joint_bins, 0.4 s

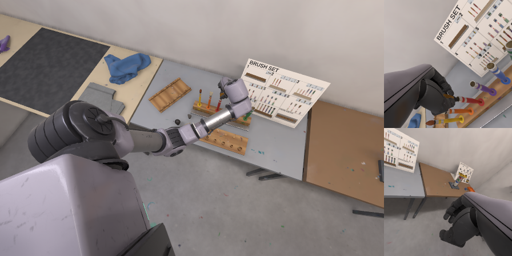R joints 6 17 135 15 -102 12, 440 -311 1120, 0 1 -100, 100 0 0, 24, tips 15 27 124, 22 66 125, 5 66 125, -11 40 66, -27 38 60. L joints 21 3 84 -32 -87 33, 529 394 1000, -22 20 -95, -73 -69 3, 3, tips 15 -35 124, 21 -54 125, 5 -54 125, -12 -43 56, -28 -41 51. Torso joints 597. Base. Head 64 68. Camera 185 51 1684, 16 34 -93, 90 -44 0

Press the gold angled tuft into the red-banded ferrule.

128 128 128 128 128 128 64 128 128 128 128 128 128 128 128 128 128 128 128 128 128 128 126 129 130 130 131 126 0 128 128 128 128 128 128 128 128 128 128 128 128 128 128 128 128 128 128 128 128 128
